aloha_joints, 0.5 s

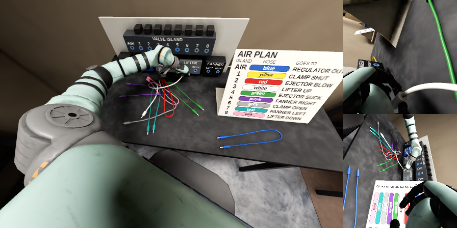R joints 18 144 -15 131 -12 35 78, 363 -271 292, 33 -9 -94, 25 97 0, 13, tips 14 22 90, 14 58 91, 5 36 62. L joints 48 56 -45 84 -115 51 115, 595 262 45, 39 15 -91, -36 93 0, 2, tips 13 -27 90, 18 -47 92, 5 -38 53. Torso joints 276. Base. Head 30 56. Camera 100 36 536, 41 28 -87, 50 -87 -5
[0.837, 0.985, -0.782, 1.458, -2.000, 0.893, 2.003, 0.03, 0.013, -0.027, 0.090, 0.018, -0.047, 0.092, 0.005, -0.038, 0.053, 0.319, 2.508, -0.268, 2.291, -0.204, 0.618, 1.366, 0.16, 0.014, 0.022, 0.090, 0.014, 0.058, 0.091, 0.005, 0.036, 0.062, 0.276, 0.000, 0.000, 0.000, 0.522, 0.977]

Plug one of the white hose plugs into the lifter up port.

[0.840, 0.983, -0.783, 1.453, -2.007, 0.892, 2.009, 0.00, 0.017, -0.032, 0.089, 0.016, -0.043, 0.090, 0.005, -0.038, 0.052, 0.320, 2.508, -0.269, 2.291, -0.204, 0.618, 1.366, 0.16, 0.014, 0.022, 0.090, 0.014, 0.058, 0.091, 0.006, 0.036, 0.062, 0.276, 0.000, 0.000, 0.000, 0.522, 0.977]
